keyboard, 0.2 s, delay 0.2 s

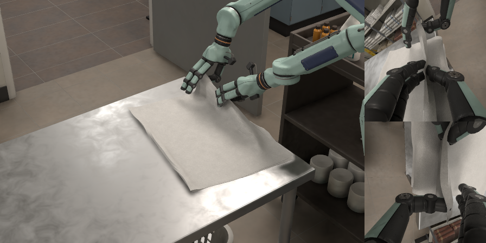R 84 1173 1913, -31 92 -22, -75 -38 -53, 36, tips 0 33 129, 15 91 178, -15 91 178. L 139 1148 1797, -69 62 37, 71 48 51, 0, tips 0 7 177, 15 -6 178, -15 -5 179. Camera 1191, 0 57 82, 100 0 0

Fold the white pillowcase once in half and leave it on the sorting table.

R> a2 w3
